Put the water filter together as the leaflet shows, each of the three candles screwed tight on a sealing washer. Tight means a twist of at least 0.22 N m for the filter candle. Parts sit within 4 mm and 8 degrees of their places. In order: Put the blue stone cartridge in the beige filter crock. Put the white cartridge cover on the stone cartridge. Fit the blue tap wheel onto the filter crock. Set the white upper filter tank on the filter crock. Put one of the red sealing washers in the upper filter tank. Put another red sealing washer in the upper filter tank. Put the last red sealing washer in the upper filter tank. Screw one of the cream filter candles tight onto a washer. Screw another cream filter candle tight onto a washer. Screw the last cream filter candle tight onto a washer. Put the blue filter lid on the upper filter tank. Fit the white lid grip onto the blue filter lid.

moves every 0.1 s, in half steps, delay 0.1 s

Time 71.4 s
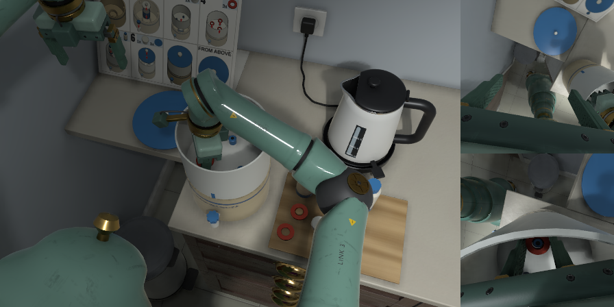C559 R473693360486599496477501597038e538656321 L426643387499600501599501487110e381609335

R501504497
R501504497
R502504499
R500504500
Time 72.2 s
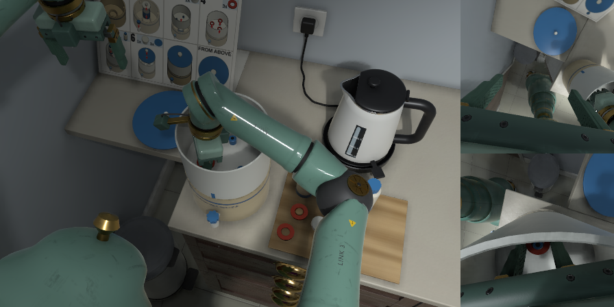C559 R474695360486599496477501597038e538657321 L426643388499600501599501487110e381609335

hold
R500502500
R500504500
hold
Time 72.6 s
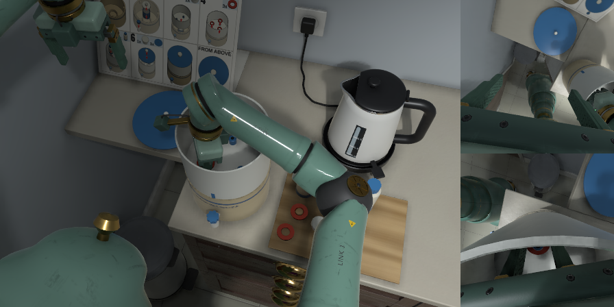C559 R473696360486599496477501597038e538658320 L426643388499600501599501487110e381609335

R502504499
hold
hold
hold
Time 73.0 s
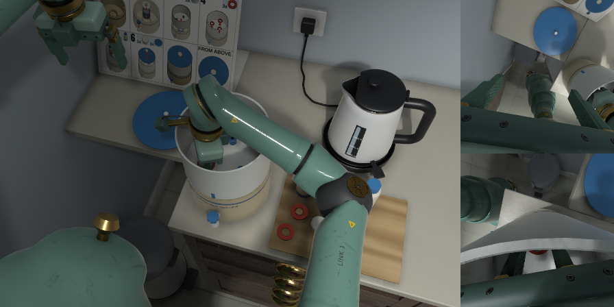C559 R474697360486599496477501597038e538658320 L426643387499600501599501487110e381609335

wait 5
R499500498500500500514
R499500498500500500512
hold
hold
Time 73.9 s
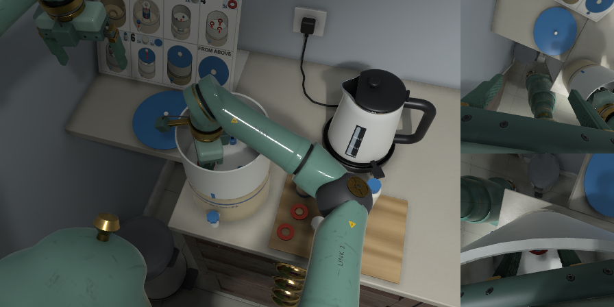C559 R474697360486599496477501597050e538658320 L426643387499600501599501487110e381609335

hold
hold
R500480500
R500456500
R500426500
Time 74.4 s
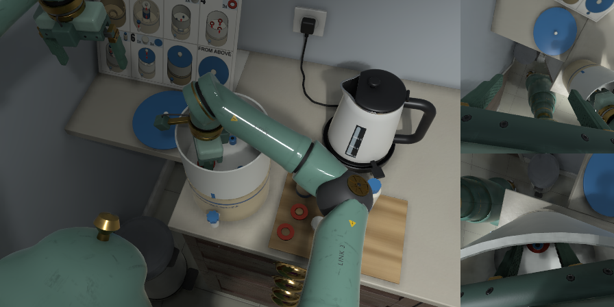C559 R474694360486599496477501597050e538657321 L426643388499600501599501487110e381609335

R500408500
R499398498
R501398497
R507402492
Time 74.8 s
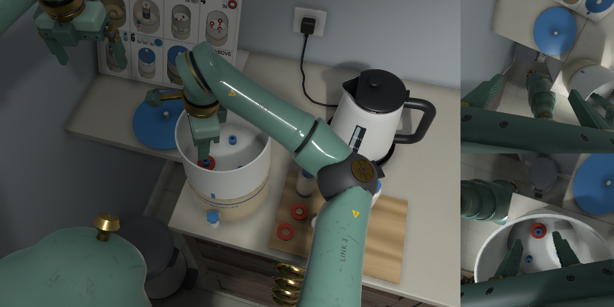C559 R474674360486599496477501597050e537645322 L426643387499600501599502487110e381609335

R521412483
R547440468
R568470453502500499505
R582490449
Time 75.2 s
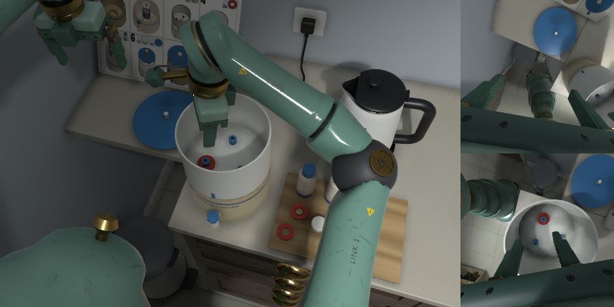C559 R480659355486599496477500597051e541632320 L426643388499600501599501487110e381609335

R586498449499500498497e580514459
R584502445497500499500
R583504442
R584504439
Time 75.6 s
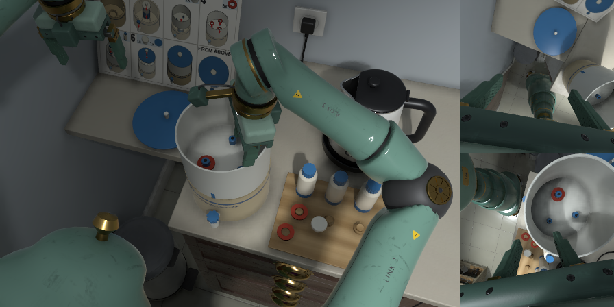C559 R498658344486599497477500597052e558634312 L426643388499600501599501487110e381609335

R583506442
R573526449
R557552457
R533576473497500499504
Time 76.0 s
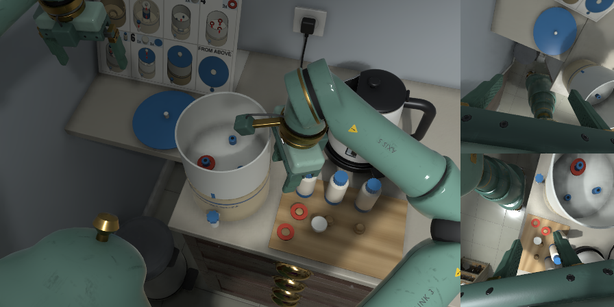C559 R515662332486599497477500597052e573637298 L426643387499600501599501487110e381609335

R513590491
R503596501
R498600501
R499600498
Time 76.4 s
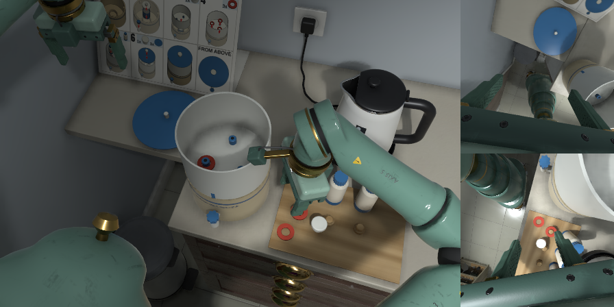C559 R518681330486599496477501597056e578649291 L426643388499600501599501487110e380609335

R499598498e501560479
R499596498502500499503
R500594500
R500586500500502500496
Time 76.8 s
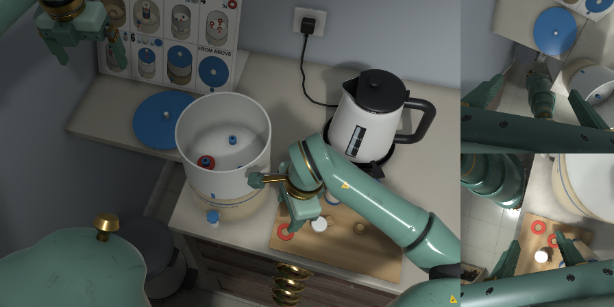C559 R517703330487599496477501597059e578661287 L426643387499600501599501487110e381609335

R498576501
R498556501503500501496
R500536500
R502518499
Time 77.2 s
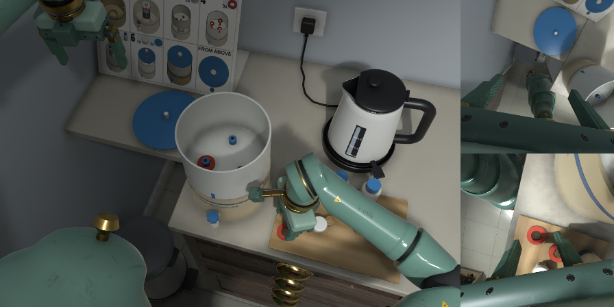C559 R517718331486599496477500597055e578669283 L426643388499600501599501487110e381609335

hold
hold
R499500498500500500503
hold
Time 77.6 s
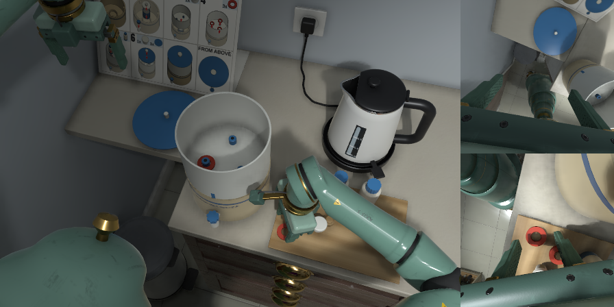C559 R517719331486599497477500597057e578670282 L426643387499600501599501487110e381609335

R501504497500500500495
R500506496
R500508496
R498510496
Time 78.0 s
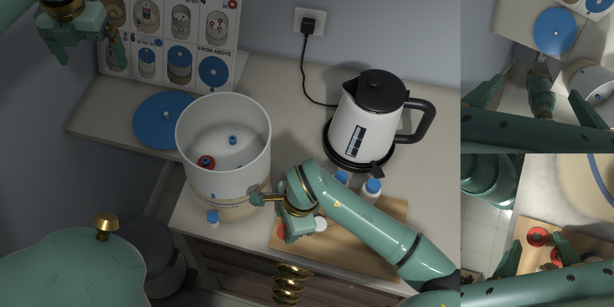C559 R517721330486599497478500597053e578670282 L426643387499600501599501487110e381609335

R498512496
R498512496
R498510496
R499510498
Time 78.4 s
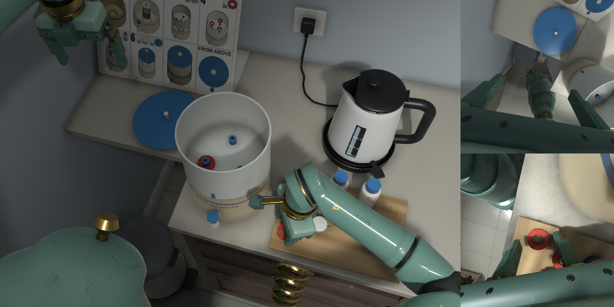C559 R517723330486599497478500597053e577671281 L426643387499600501599501487110e381609335

R499510498
R501510497
R501508497
hold
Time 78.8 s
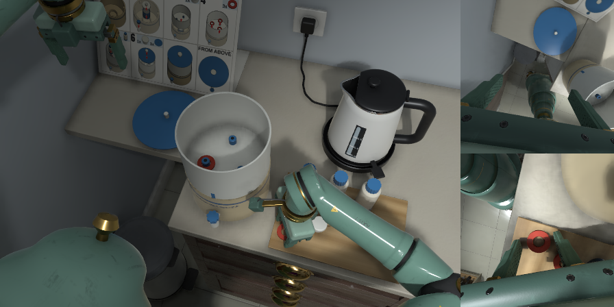C559 R517725329486599497477500597053e577672281 L426643387499600501599501487110e381609335

R500504500
hold
R499502498
R500502500
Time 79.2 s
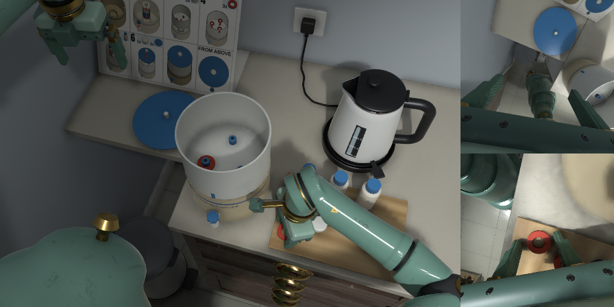C559 R517726329486599497478500597053e577673281 L426643387499600501599501487110e381609335

R500502500
R500502500
R499502498
R500504500
R500500500
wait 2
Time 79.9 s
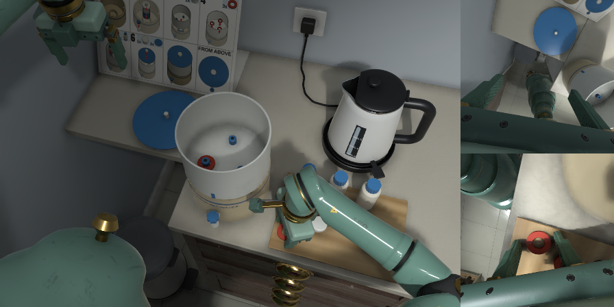C559 R517727329486599496478500597054e577673281 L426643387499600501599501487110e381609335

hold
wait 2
R499500498500500500496
hold
R500498500500500500496
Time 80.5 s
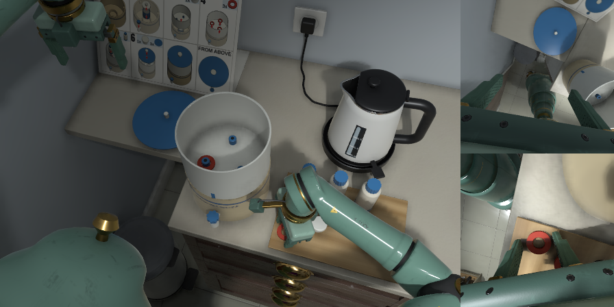C559 R517727329486599496478500597050e577673281 L426643387499600501599501487110e381609335

hold
R499500498500500500496
R499500498
R499500498500500500496
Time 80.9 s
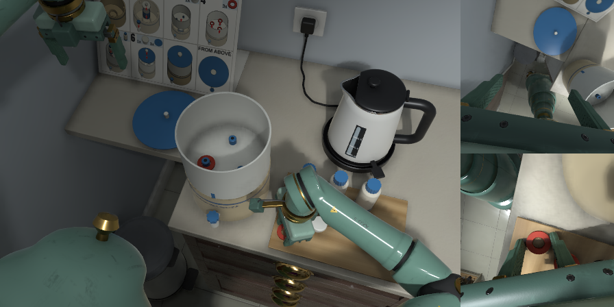C559 R517727329486599496478501597042e577673281 L426643387499600501599501487110e381609335

hold
R500498500500500500496
hold
R500500500500500500496
R499500498500500500505
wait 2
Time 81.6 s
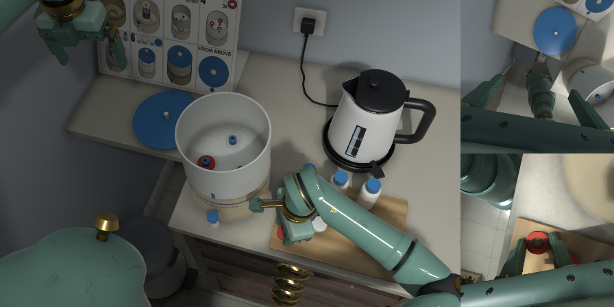C559 R517727329486599496478501597039e577673281 L426643387499600501599501487110e381609335

hold
R500478500
R500452500
R501424502
R503404501
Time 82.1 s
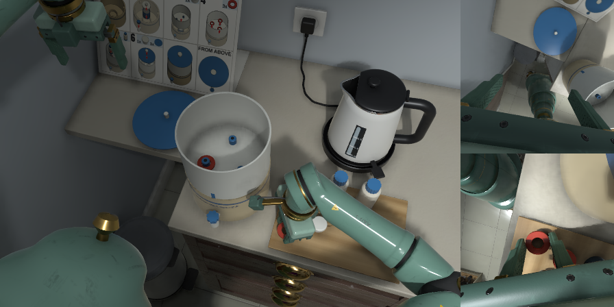C559 R517722329486599496478500597039e578671282 L426643387499600501599502487110e381609335

R503396501
R500396500
R499396498500494500500
R499398498500488500500
